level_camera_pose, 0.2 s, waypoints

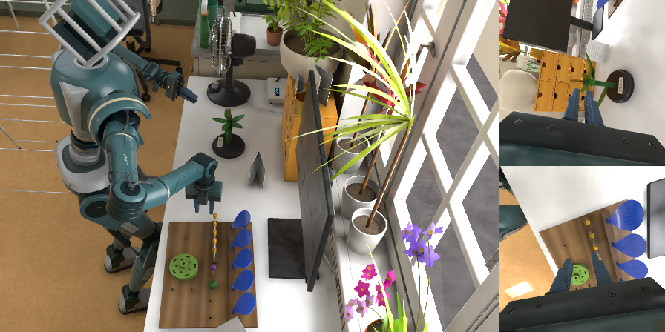R -81 1206 979, 0 100 0, 100 0 -7, 35. L -158 1166 1511, 84 24 -48, -21 97 12, 11. Base. Camera 2111, 4 71 70, 100 -6 0
R480802495500600500600500493035 L461791628584524452479597512011 B500500500

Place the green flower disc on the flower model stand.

R476806484499600500600501494035
